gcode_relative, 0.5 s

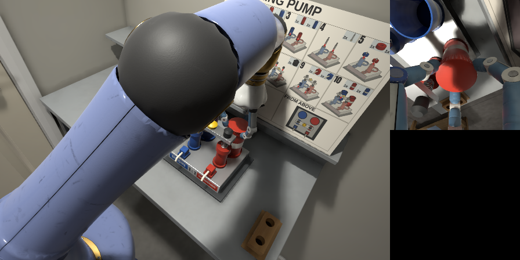R 553 -125 158, 0 -1 -100, 33 -94 1, 52, tips 0 -32 146, 31 19 146, -30 17 146. Base. Camera 105 -231 589, 61 32 -73, 54 -84 8

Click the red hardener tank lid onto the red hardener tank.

G91 G1 X0.3 Y0.1 Z-3.0 A0.0 B0.0 C0.0 S37.4
M100 (index) 0.4 -0.6 -1.0
M100 (middle) 0.3 1.1 -0.6
